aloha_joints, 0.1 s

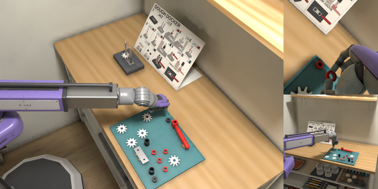R joints 41 84 179 24 -54 -43, 659 -427 57, -1 0 -100, 99 -12 -1, 2, tips 18 31 104, 18 64 104, 7 33 76, -8 29 69, -17 31 61. Torso joints 708. Base. Camera 29 -940 1172, 45 44 -78, 70 -71 0
[0.710, 1.465, 0.179, 0.417, -0.950, -0.743, 0.02, 0.018, 0.031, 0.104, 0.018, 0.064, 0.104, 0.007, 0.033, 0.076, -0.008, 0.029, 0.069, -0.017, 0.031, 0.061, 0.708, 0.000, 0.000, 0.000]

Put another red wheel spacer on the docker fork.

[0.667, 1.481, 0.166, 0.380, -0.949, -0.670, 0.00, 0.017, 0.033, 0.103, 0.018, 0.061, 0.103, 0.007, 0.033, 0.076, -0.008, 0.029, 0.069, -0.016, 0.032, 0.062, 0.708, 0.000, 0.000, 0.000]
